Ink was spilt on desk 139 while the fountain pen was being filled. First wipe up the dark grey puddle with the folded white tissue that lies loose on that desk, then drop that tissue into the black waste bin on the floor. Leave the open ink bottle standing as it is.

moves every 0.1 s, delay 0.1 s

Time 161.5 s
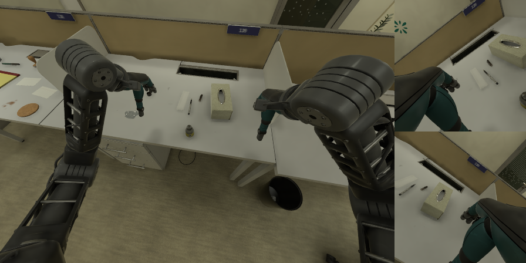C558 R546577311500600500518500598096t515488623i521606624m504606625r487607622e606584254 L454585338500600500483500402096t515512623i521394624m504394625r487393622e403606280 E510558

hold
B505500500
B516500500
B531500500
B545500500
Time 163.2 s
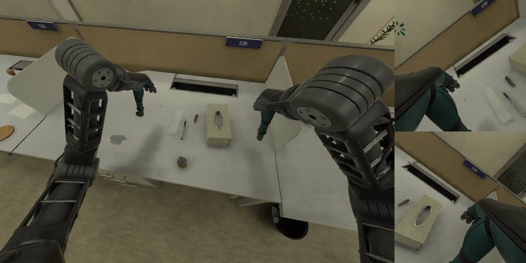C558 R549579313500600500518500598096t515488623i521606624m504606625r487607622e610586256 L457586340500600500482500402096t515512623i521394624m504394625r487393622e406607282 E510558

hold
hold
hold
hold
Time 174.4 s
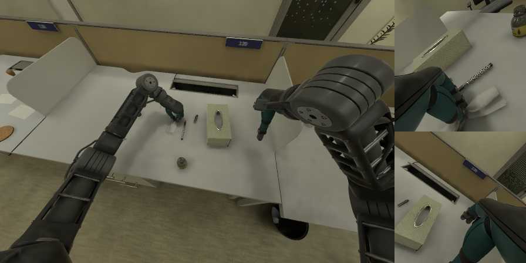C558 R546579311500600500517500599096t515488623i521606624m504606625r487607622e607586255 L472638354500600500402500520000t515462625i521449626m503451625r488453622e415607283 E510558

hold
hold
hold
L500501500
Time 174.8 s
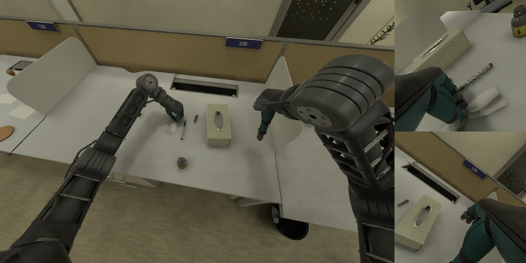C558 R546579311500600500517500599096t515488623i521606624m504606625r487607622e607586255 L472638354500600500402500520000t515462625i521449626m503451625r488453622e415607283 E510558

L499498500
L498493500
L497486500
L496482499
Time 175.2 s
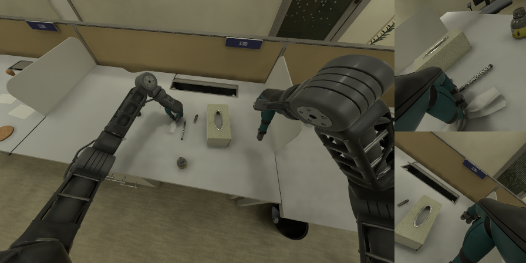C558 R546579311500600500517500599096t515488623i521606624m504606625r487607622e607586255 L471635354500600500402500520000t515462625i521449626m503451625r488453622e414606283 E510558

L492480497
L486480494
L482481493
L480485491
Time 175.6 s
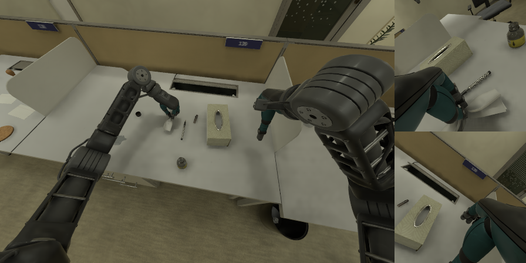C558 R546579311500600500517500599096t515488623i521606624m504606625r487607622e607586255 L466626352500600500402500520000t515462625i521449626m503451625r488453622e410604283 E510558

L479491491
L478496490
L477499490
L475500490500499500500
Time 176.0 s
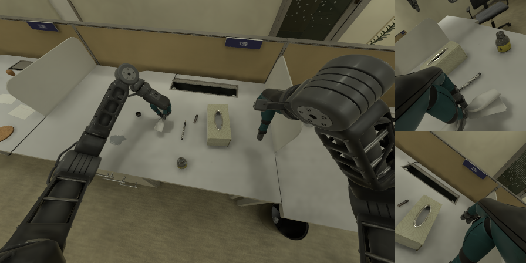C558 R546579311500600500517500599096t515488623i521606624m504606625r487607622e607586255 L457624348500600500402500520000t515462625i521449626m503451625r488453622e402605279 E510558

L475500489
L475500489
L475500489500499500500
L475500489
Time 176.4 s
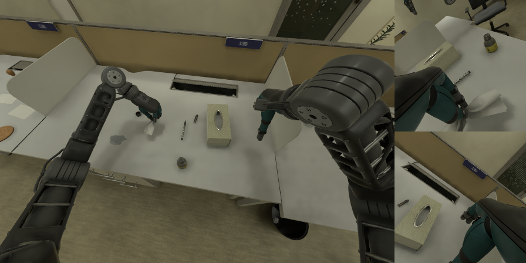C558 R546579311500600500517500599096t515488623i521606624m504606625r487607622e607586255 L446624343500600500402500519000t515462625i521449626m503451625r488453622e394607273 E510558

L474500489499499500500
L474500489
L474500489500499500500
L475501489e477493484
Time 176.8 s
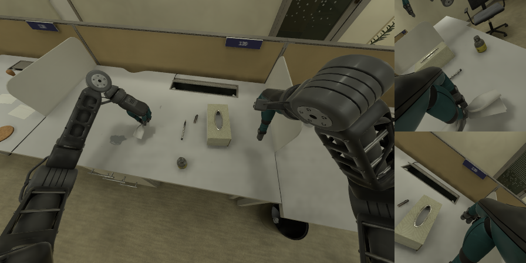C558 R546579311500600500517500599096t515488623i521606624m504606625r487607622e607586255 L435624338500600500402500517000t515462625i521449626m503451625r488453622e386607267 E510558

L476505490e475489484
L477508491e480492485
L480509492
L483508493
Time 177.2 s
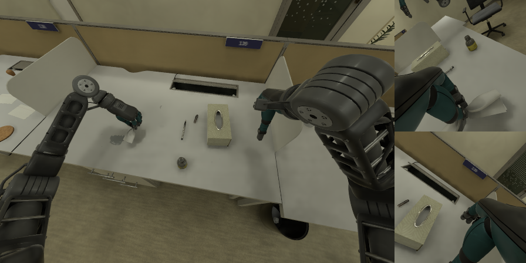C558 R546578311500600500517500599096t515488623i521606624m504606625r487607622e608585255 L425626334500600500401500517000t515462625i521449626m503451625r488453622e378604261 E510558

L487507495
L491505497
L495502499
L498501499
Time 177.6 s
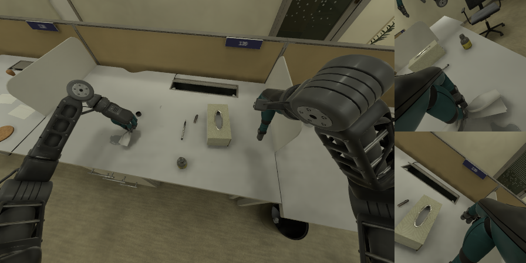C558 R546579311500600500517500599096t515488623i521606624m504606625r487607622e607586255 L421628332500600500401500517000t515462625i521449626m503451625r488453622e376604258 E510558

hold
hold
hold
hold
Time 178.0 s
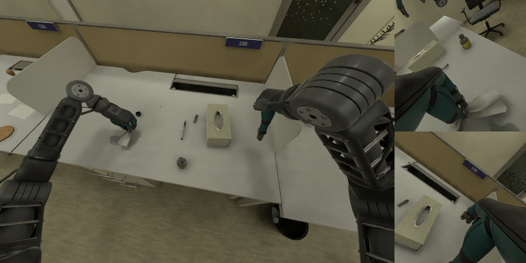C558 R546579311500600500517500599096t515488623i521606624m504606625r487607622e607586255 L421629332500600500401500517000t515462625i521449626m503451625r488453622e375604258 E510558

hold
hold
L501502500
L501503501
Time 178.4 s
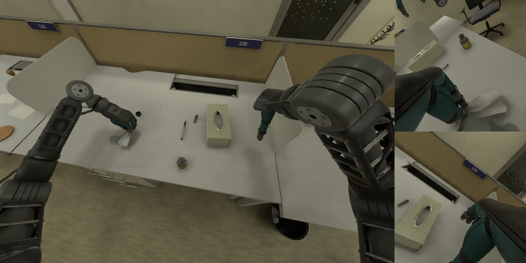C558 R546579311500600500517500599096t515488623i521606624m504606625r487607622e607586255 L421629332500600500401500517000t515462625i521449626m503451625r488453622e375604258 E510558

L500504501
L500504500
L499505500
L499505501
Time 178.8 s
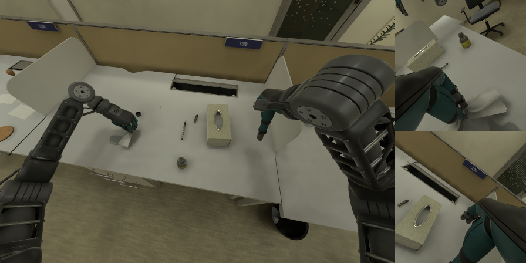C558 R546579311500600500517500599096t515488623i521606624m504606625r487607622e607586255 L421631332500600500401500517000t515462625i521449626m503451625r488453622e376604257 E510558

L499505501
L500504500
L500504500
L500504500
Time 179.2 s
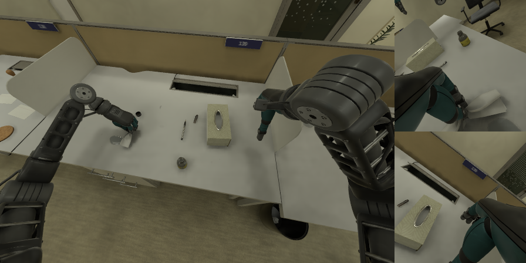C558 R546579311500600500517500599096t515488623i521606624m504606625r487607622e607586255 L421633333500600500401500517000t515462625i521449626m503451625r488453622e376605257 E510558

L500505500
L501505500
L501505501
L500505501
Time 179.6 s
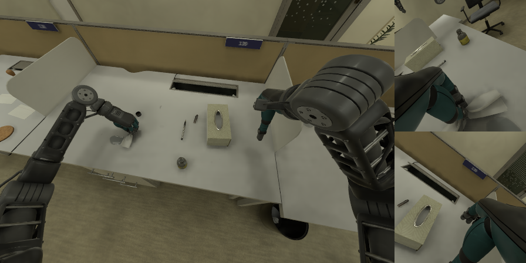C558 R546579311500600500517500599096t515488623i521606624m504606625r487607622e607586255 L421635333500600500401500517000t515462625i521449626m503451625r488453622e376605257 E510558

L500504501
L500505500
L499505500
L499504500
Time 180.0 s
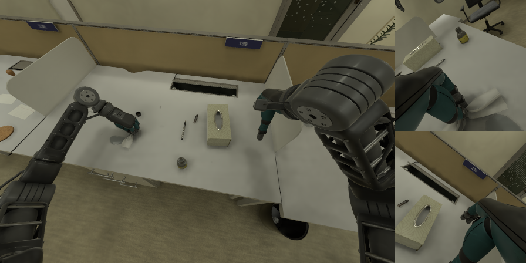C558 R546579311500600500517500599096t515488623i521606624m504606625r487607622e607586255 L421637333500600500401500517000t515462625i521449626m503451625r488453622e376606257 E510558

L499504500
L500504500
L500504500
L500500500
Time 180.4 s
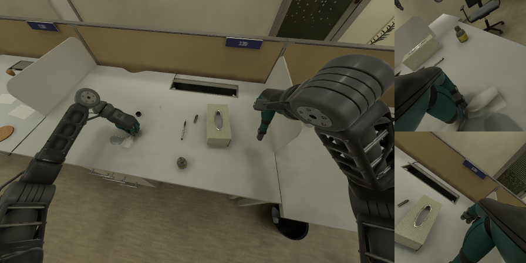C558 R546579311500600500517500599096t515488623i521606624m504606625r487607622e607586255 L420638333500600500401500517000t515462625i521449626m503451625r488453622e376606257 E510558

hold
hold
hold
hold
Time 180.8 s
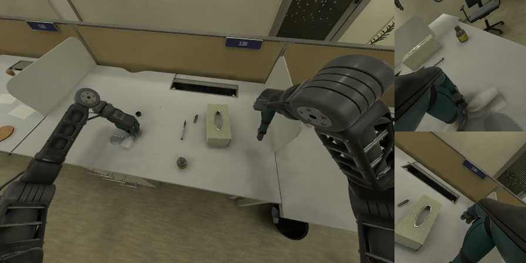C558 R546579311500600500517500599096t515488623i521606624m504606625r487607622e607586255 L420638333500600500401500517000t515462625i521449626m503451625r488453622e376606257 E510558

hold
L499500500
L498500500
L497501500
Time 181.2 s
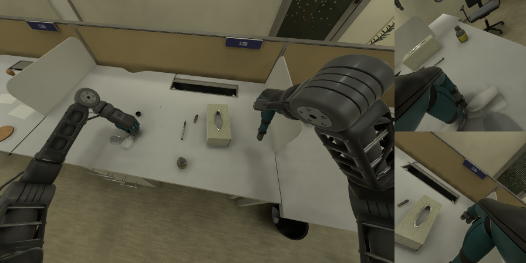C558 R546579311500600500517500599096t515488623i521606624m504606625r487607622e607586255 L420638333500600500401500517000t515462625i521449626m503451625r488453622e376606257 E510558

L496501501
L496501501
L496501501
L496501500
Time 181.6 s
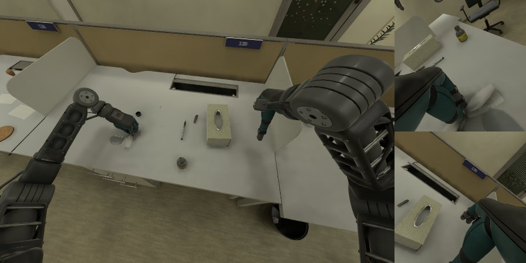C558 R546579311500600500517500599096t515488623i521606624m504606625r487607622e607586255 L419638333500600500401500517000t515462625i521449626m503451625r488453622e376606257 E510558

L496501500
L496501500
L496501500
L496501500
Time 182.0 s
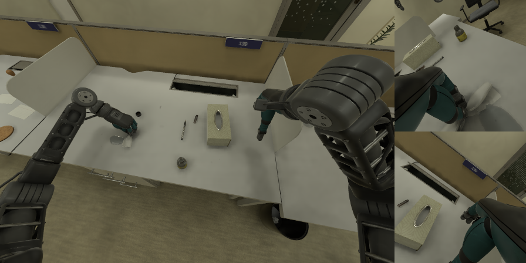C558 R546579311500600500517500599096t515488623i521606624m504606625r487607622e607586255 L417638333500600500401500517000t515462625i521449626m503451625r488453622e376606256 E510558

L496501500
L496501500
L496501501
L496501501
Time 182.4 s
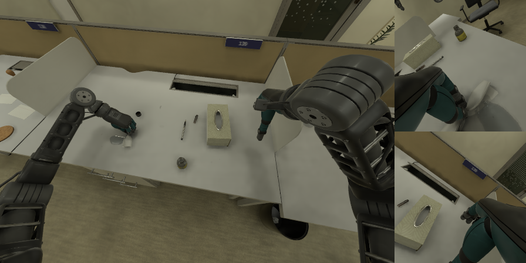C558 R546579311500600500517500599096t515488623i521606624m504606625r487607622e607586255 L416638334500600500401500517000t515462625i521449626m503451625r488453622e375605256 E510558

L496500501
L496500500
L496501501
L496501501
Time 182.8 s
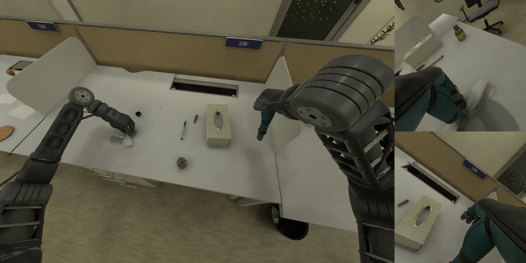C558 R546579311500600500517500599096t515488623i521606624m504606625r487607622e607586255 L414638334500600500401500517000t515462625i521449626m503451625r488453622e375605256 E510558

L496501501
L497501500
L497501500
L496501500
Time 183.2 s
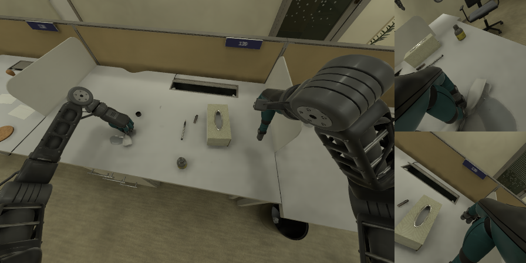C558 R546579311500600500517500599096t515488623i521606624m504606625r487607622e607586255 L413638334500600500401500517000t515462625i521449626m503451625r488453622e375605256 E510558

L496501500
L496501500
L496501500
L496501500
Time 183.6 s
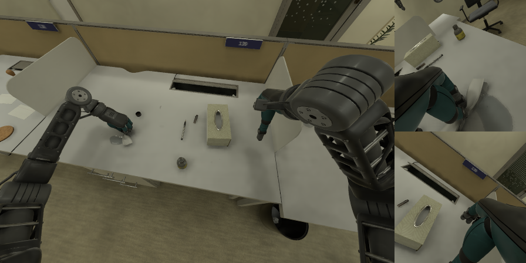C558 R546579311500600500517500599096t515488623i521606624m504606625r487607622e607586255 L411638334500600500401500517000t515462625i521449626m503451625r488453622e375604256 E510558

L496501501
L496501501
L497501501
L497501500
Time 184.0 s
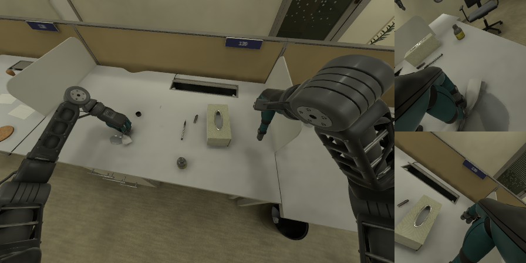C558 R546579311500600500517500599096t515488623i521606624m504606625r487607622e607586255 L409638335500600500401500517000t515462625i521449626m503451625r488453622e375604256 E510558

L497501500
L496501500
L496501500
L496501500
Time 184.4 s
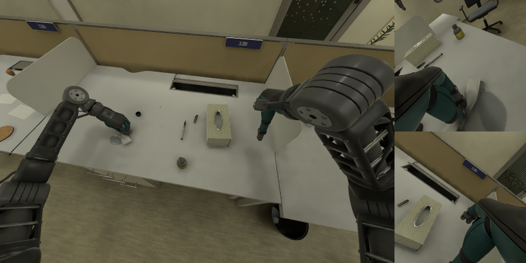C558 R546579311500600500517500599096t515488623i521606624m504606625r487607622e607586255 L408638335500600500401500517000t515462625i521449626m503451625r488453622e374604256 E510558

L496501500
hold
hold
hold
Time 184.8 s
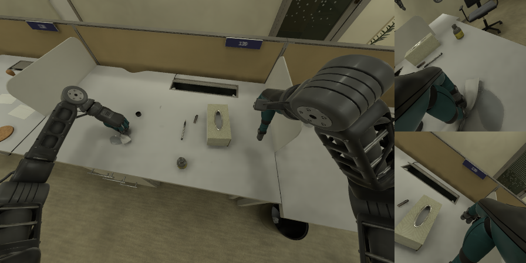C558 R546579311500600500517500599096t515488623i521606624m504606625r487607622e607586255 L407638335500600500401500517000t515462625i521449626m503451625r488453622e374604256 E510558

L499501500
L497501500
L496501500
L496500500
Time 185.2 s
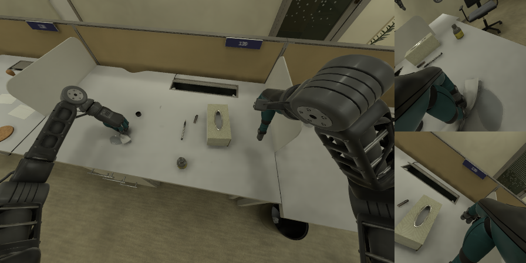C558 R546579311500600500517500599096t515488623i521606624m504606625r487607622e607586255 L406638335500600500401500517000t515462625i521449626m503451625r488453622e374603256 E510558

L496500500
L497500500
L497500500
L497500500
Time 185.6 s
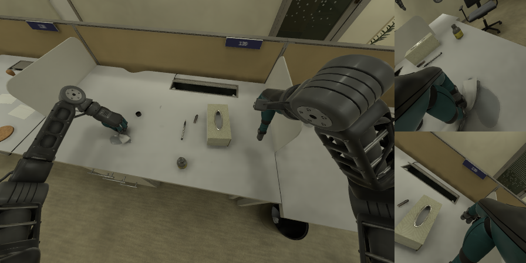C558 R546579311500600500517500599096t515488623i521606624m504606625r487607622e607586255 L405638335500600500401500517000t515462625i521449626m503451625r488453622e374603256 E510558

L496501500
L496501500
L496501499
L497501499
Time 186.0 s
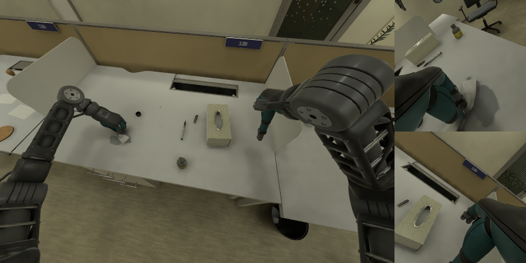C558 R546579311500600500517500599096t515488623i521606624m504606625r487607622e607586255 L403638335500600500401500517000t515462625i521449626m503451625r488453622e374603256 E510558

L497501499
L497501499
L496501499
L496501500
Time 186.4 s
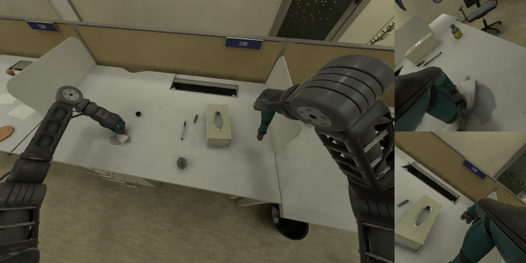C558 R546579311500600500517500599096t515488623i521606624m504606625r487607622e607586255 L402638335500600500401500517000t515462625i521449626m503451625r488453622e373602256 E510558

L497501500
L497501500
L497501500
L496501500
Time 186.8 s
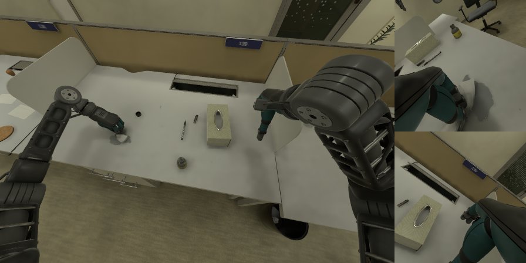C558 R546579311500600500517500599096t515488623i521606624m504606625r487607622e607586255 L401638335500600500401500517000t515462625i521449626m503451625r488453622e373602256 E510558

L496501500
L495501499
L496501499
L496501499
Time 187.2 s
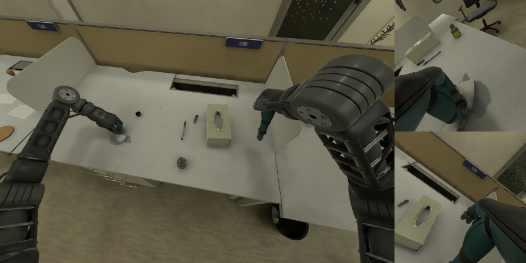C558 R546579311500600500517500599096t515488623i521606624m504606625r487607622e607586255 L399638335500600500401500517000t515462625i521449626m503451625r488453622e373602255 E510558

L497501499
L497501499
L497501499
L496501499
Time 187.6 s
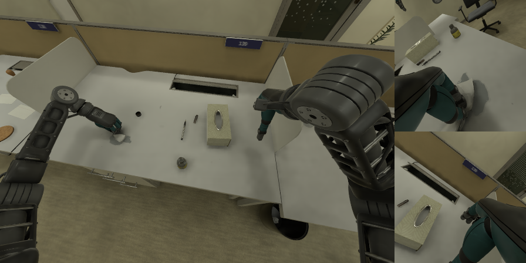C558 R546579311500600500517500599096t515488623i521606624m504606625r487607622e607586255 L398638334500600500401500517000t515462625i521449626m503451625r488453622e372602255 E510558

L496501499
L496501498
L496501498
L497501498
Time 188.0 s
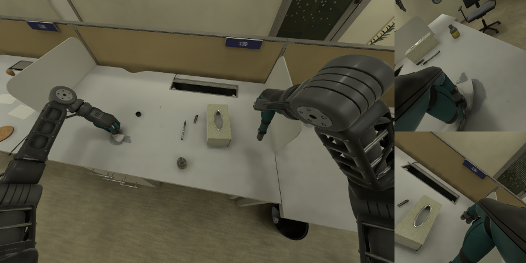C558 R546579311500600500517500599096t515488623i521606624m504606625r487607622e607586255 L396638334500600500401500517000t515462625i521449626m503451625r488453622e372601255 E510558

L497501499
L497501499
L496501498
L496501498
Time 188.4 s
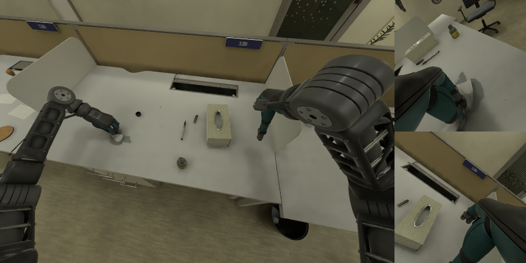C558 R546579311500600500517500599096t515488623i521606624m504606625r487607622e607586255 L395638333500600500401500517000t514462625i521449626m503451625r488453622e371601254 E510558

L496501499
L497500499
L497501499
L497501499
